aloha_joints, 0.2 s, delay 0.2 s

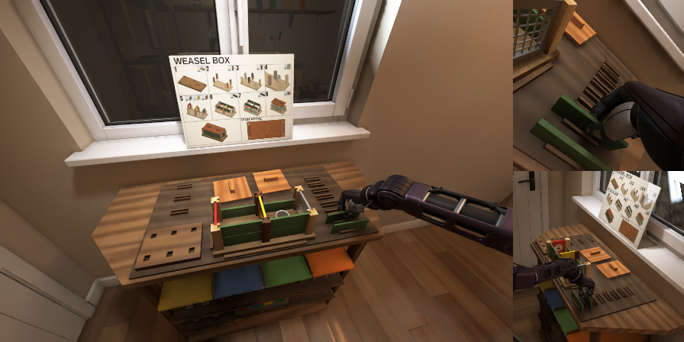R joints 116 87 -127 110 67 -46 34, 457 -387 54, 0 0 -100, 100 -2 0, 3, tips 13 32 105, 21 47 106, 5 48 105, -8 34 54, -18 33 49. Torso joints 573. Base. Head -12 36. Camera 136 -22 510, 79 -17 -59, -21 -98 0
[2.019, 1.514, -2.221, 1.918, 1.175, -0.804, 0.592, 0.04, 0.013, 0.032, 0.105, 0.021, 0.047, 0.106, 0.005, 0.048, 0.105, -0.008, 0.034, 0.054, -0.018, 0.033, 0.049, 0.573, 0.000, 0.000, 0.000, -0.214, 0.630]

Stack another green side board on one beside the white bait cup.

[2.119, 1.503, -2.072, 1.952, 1.302, -1.032, 0.546, 0.00, 0.014, 0.040, 0.102, 0.019, 0.041, 0.104, 0.005, 0.044, 0.104, -0.008, 0.034, 0.052, -0.018, 0.033, 0.047, 0.573, 0.000, 0.000, 0.000, -0.214, 0.630]
